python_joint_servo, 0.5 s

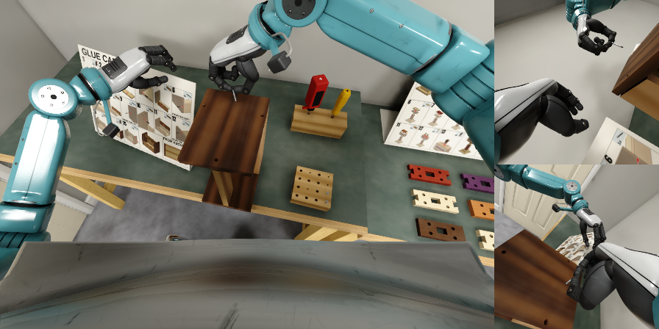R joints 77 21 -70 99 75 -69 6, 445 29 1146, -1 -1 -100, 37 93 -1, 0, tips 18 37 106, 19 53 107, 7 44 68. L joints 16 31 -5 105 87 -42 -62, 532 194 1125, 63 -42 -65, -32 62 -72, 21, tips 15 -29 124, 21 -64 126, 4 -65 125. Torso joints 441. Base. Head 0 62. Camera 95 0 1478, 47 0 -88, 0 -100 0
right.servo_j([1.349, 0.365, -1.230, 1.722, 1.301, -1.209, 0.098])
right.gripper.move(0.000)
right.move_thumb(0.018, 0.037, 0.106)
right.move_index(0.019, 0.053, 0.107)
right.move_middle(0.007, 0.044, 0.068)
left.servo_j([0.274, 0.540, -0.088, 1.830, 1.517, -0.740, -1.084])
left.gripper.move(0.021)
left.move_thumb(0.015, -0.029, 0.124)
left.move_index(0.021, -0.064, 0.126)
left.move_middle(0.004, -0.065, 0.125)
torso.move(0.441)
base.move(0.000, 0.000, 0.000)
head.move(0.000, 1.084)

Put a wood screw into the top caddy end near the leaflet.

right.servo_j([1.361, 0.164, -1.260, 1.503, 1.250, -1.175, 0.080])
right.move_thumb(0.018, 0.038, 0.105)
right.move_index(0.020, 0.051, 0.106)
left.servo_j([0.274, 0.540, -0.088, 1.830, 1.518, -0.741, -1.085])
left.move_thumb(0.015, -0.028, 0.125)
